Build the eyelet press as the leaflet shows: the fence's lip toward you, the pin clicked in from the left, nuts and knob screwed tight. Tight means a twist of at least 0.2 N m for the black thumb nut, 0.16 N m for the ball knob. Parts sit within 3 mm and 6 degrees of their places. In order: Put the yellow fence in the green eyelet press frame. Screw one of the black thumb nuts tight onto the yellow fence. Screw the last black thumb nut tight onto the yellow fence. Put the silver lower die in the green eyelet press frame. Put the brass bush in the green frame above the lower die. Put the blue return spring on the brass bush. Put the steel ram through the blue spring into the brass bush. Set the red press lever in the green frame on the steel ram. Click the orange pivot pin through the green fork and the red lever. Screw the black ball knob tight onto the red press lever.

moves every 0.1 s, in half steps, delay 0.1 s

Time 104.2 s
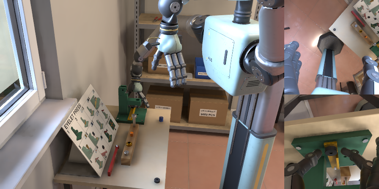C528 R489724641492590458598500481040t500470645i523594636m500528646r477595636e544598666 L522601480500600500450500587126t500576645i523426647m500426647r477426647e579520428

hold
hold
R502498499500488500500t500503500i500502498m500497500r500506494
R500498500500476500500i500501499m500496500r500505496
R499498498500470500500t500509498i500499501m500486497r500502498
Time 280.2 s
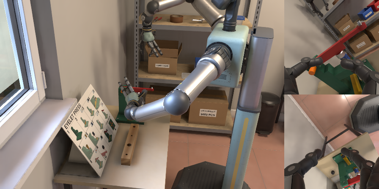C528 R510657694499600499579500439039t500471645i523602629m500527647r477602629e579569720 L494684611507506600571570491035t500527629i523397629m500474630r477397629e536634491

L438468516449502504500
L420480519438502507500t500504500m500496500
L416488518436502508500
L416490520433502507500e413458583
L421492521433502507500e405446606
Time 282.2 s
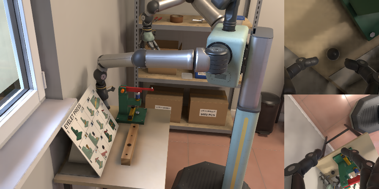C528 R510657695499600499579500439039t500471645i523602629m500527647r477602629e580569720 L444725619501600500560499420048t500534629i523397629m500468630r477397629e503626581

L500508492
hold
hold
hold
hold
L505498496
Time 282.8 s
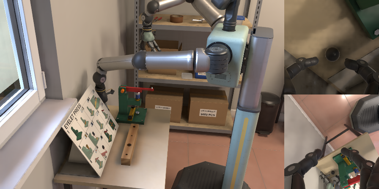C528 R510657695499600499579500439039t500471645i523602629m500527647r477602629e580569720 L443727618501600500560500420048t500534629i523397629m500468630r477397629e503627581

L507498496
hold
hold
hold
L506508498
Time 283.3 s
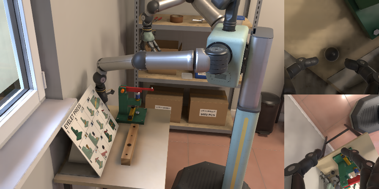C528 R510657695499600499579500439039t500471645i523602629m500527647r477602629e580569720 L444727618501600500560500420048t500534629i523397629m500468630r477397629e503627581

L505520496
L503526497
L501526498
L503526495
L503520497
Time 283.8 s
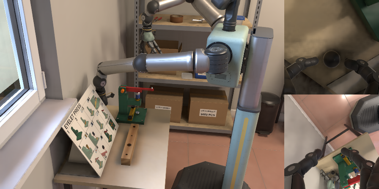C528 R510657695499600499579500439039t500471645i523602629m500527647r477602629e580569720 L443734617501600500560500420048t500534629i523397629m500468630r477397629e505633584

L505510496e505510511
L506502498
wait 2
Lt500499500m500502500
Lt500496500m500505500
hold
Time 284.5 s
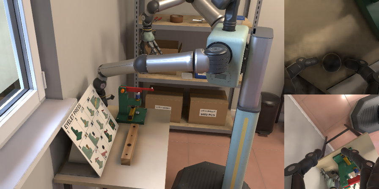C528 R510657695499600499579500439039t500471645i523602629m500527647r477602629e580569720 L443736617501600500560500420046t500533629i523397629m500469630r477397629e505633585

Lm500505500
Lt500494500m500505500
Lm500505500
Lt500495500m500505500
Lm500505500
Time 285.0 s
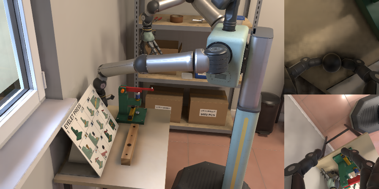C528 R510657695499600499579500439039t500471645i523602629m500527647r477602629e580569720 L443736617501600500560500420033t500527629i523397629m500476630r477397629e505633585

Lt500502500m500501500
Lt500499499i500502501m500504498r500501501
Lt500496498i500506505m500509496r500504504
Lt500493497i500506505m500512495r500508506
Li500506505m500510496r500508506
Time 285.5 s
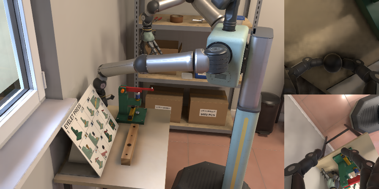C528 R510657695499600499579500439039t500471645i523602629m500527647r477602629e580569720 L443736617501600500560500420029t500526629i523402633m500480629r477401632e505633585

Lt500491497i500506505m500511496r500506505
Li500507505r500507505
Li500507505
Li500507504r500507505
L507496496i500507504r500507504
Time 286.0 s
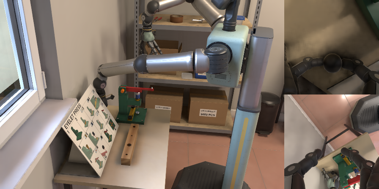C528 R510657695499600499579500439039t500471645i523602629m500527647r477602629e580569720 L443735618501600501560500420028t500525629i523408638m500479630r477408638e505633585

L507484496
L507472496i500507504r500505503
L507464496i500507504r500506503
L507466496i500507504r500506503
L505478496i500506503
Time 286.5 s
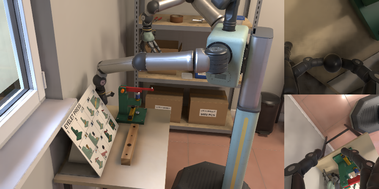C528 R510657695499600499579500439039t500471645i523602629m500527647r477602629e580569720 L443729617501600500560500420028t500525629i523418643m500479630r477417643e503628581

Lr500505502
hold
hold
L509476504
L511448509
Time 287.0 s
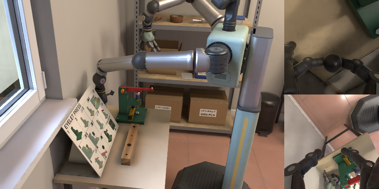C528 R510657695499600499579500439039t500471645i523602629m500527647r477602629e580569720 L444726618501600500560500420028t500525629i523422645m500479630r477422645e503626580

L510418507
L509400504
L506388498
L506388498e505432503
L504386501500502500500e510420507
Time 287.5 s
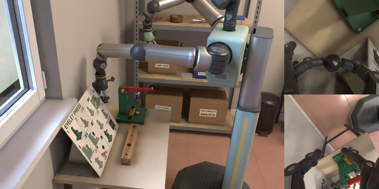C528 R510657695499600499579500439039t500471645i523602629m500527647r477602629e580569720 L445700619501600500560500420028t500525629i523422645m500479630r477422645e502609574

L506388500500510500500e515420510
L516398499500530500500e516428506
L531412499498550501500e515438496
L562448499498558499500e513450465
L590478501499560498500e510458441
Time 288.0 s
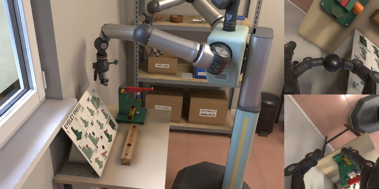C528 R510657695499600499579500439039t500471645i523602629m500527647r477602629e580569720 L452676619500600500531500405028t500525629i523422645m500479630r477422645e506589569

L604496501500560500500e508470440
L611498504500562500500e510476447
L612498506499562498500e509482460
L614500505499562498500e510482468
L614500505499562498500e509482474
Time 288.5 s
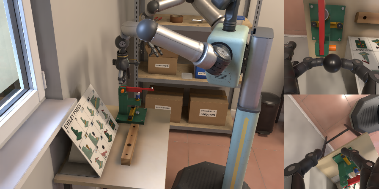C528 R510657695499600499579500439039t500471645i523602629m500527647r477602629e579569720 L481675620500600500472500404028t500525629i523422645m500479630r477422645e509581554

L612498506502562499500e510484483
L612498506502562499500e510486491
L609500504499560498500e508486500
L603502504499558498500
L590506503499552498500
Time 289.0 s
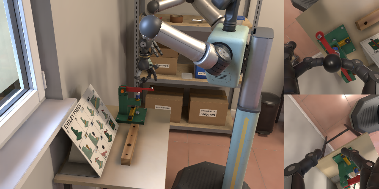C528 R510657695499600499579500439039t500471645i523602629m500527647r477602629e579569720 L511676621500600500424500435028t500525629i523422645m500479630r477422645e511577551

L557516503499530498500
L523526502499512498500
L504520501
hold
hold
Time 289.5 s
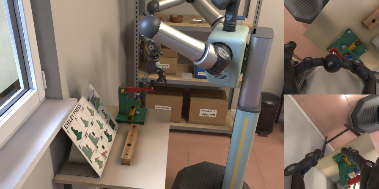C528 R509657695499600499579500439039t500471645i523602629m500527647r477602629e579569720 L518680621501600500415501447028t500525629i523422645m500479630r477422645e510578553

hold
hold
hold
hold
L498498501
hold
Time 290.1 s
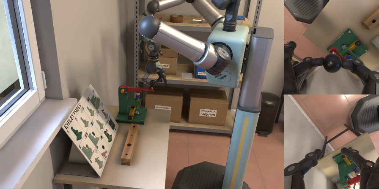C528 R510657695499600499579500439039t500471645i523602629m500527647r477602629e579569720 L518680621501600500415501447028t500525629i523422645m500479630r477422645e510578553

L502500499
hold
L502498499501500502500
L501502498
L501508496t500492496i500501500m500511497r500501501
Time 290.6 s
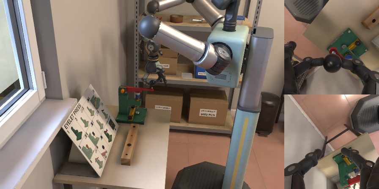C528 R510657695499600499579500439039t500471645i523602629m500527647r477602629e579569720 L518680622501600500415500447028t500525629i523422645m500479630r477422645e510578553

L501512496
hold
L501500498
hold
hold
